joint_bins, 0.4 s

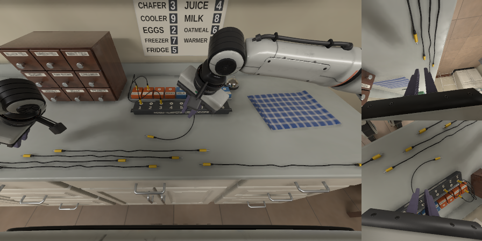R joints 93 29 -86 112 77 -80 120, 471 -27 113, 32 21 -92, 53 76 36, 17. L joints 117 74 -129 120 58 -107 -47, 369 534 85, -1 71 -71, -100 -1 0, 17. Torso joints 400. Base. Head 0 50. Camera 147 0 450, 64 0 -77, 0 -100 0

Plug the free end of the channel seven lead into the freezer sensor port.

113 126 140 117 146 139 161 33 128 128 128 128 128 128 128 33 128 128 128 128 128 128
